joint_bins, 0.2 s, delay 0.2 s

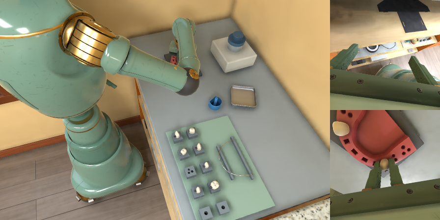R joints 44 40 -56 94 89 -111 55, 447 -248 939, 1 -3 -100, 41 -91 3, 18. L joints -12 21 -36 97 -143 39 -54, 267 32 804, 32 -69 -65, -86 -50 11, 110. Torso joints 462. Base. Camera -229 -713 1787, 42 36 -83, 64 -77 -1

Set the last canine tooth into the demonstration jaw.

128 128 128 128 128 128 128 64 128 128 128 128 128 128 128 255 128 128 128 128
